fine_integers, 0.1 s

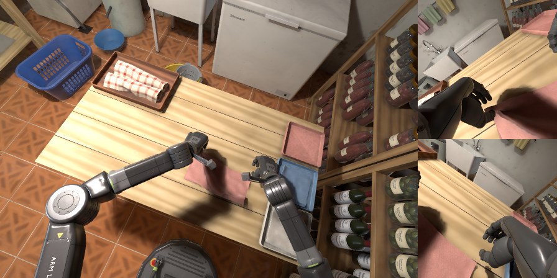R 658 -99 67, 4 13 -99, 100 5 5, 22, tips 15 28 124, 21 65 125, 4 66 125, -12 66 122, -27 68 109. L 652 135 68, 3 -11 -99, -100 6 -4, 21, tips 15 -29 124, 21 -64 125, 4 -65 125, -13 -65 122, -28 -67 110. Base. Camera 377 81 858, 39 5 -92, 35 -93 9
65812,-9902,6661,-21198,-22299,-1837,2247,1470,2777,12409,2141,6491,12546,409,6558,12520,-1224,6588,12182,-2743,6757,10891,65169,13546,6831,21129,-22430,1599,2076,1485,-2876,12435,2093,-6447,12550,393,-6457,12540,-1287,-6472,12169,-2794,-6663,10966,0,0,0

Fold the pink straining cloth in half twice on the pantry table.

64937,-9969,5530,-20658,-23371,-1751,2242,1455,2770,12417,2138,6544,12599,405,6611,12522,-1221,6593,12179,-2747,6760,10889,64887,13441,6897,21135,-22427,1590,1146,1483,-3302,12431,2094,-6030,12542,393,-5957,12540,-1286,-6056,12165,-2794,-6063,10966,-3,-2,2
